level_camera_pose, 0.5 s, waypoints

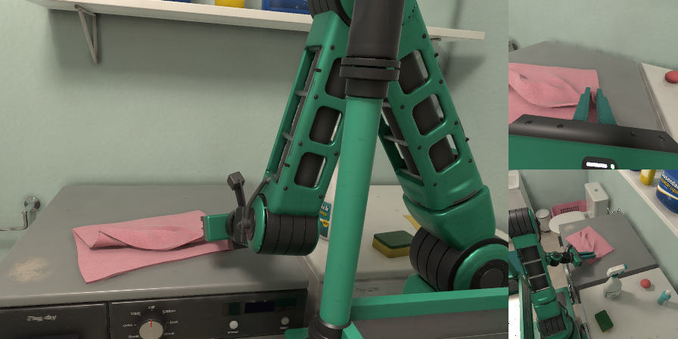R -62 371 794, -35 41 84, 92 0 38, 15. Camera 1266, 2 28 96, 100 -7 0
R484593448465541584592500538015

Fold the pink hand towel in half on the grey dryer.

R485592448466546582592500538028
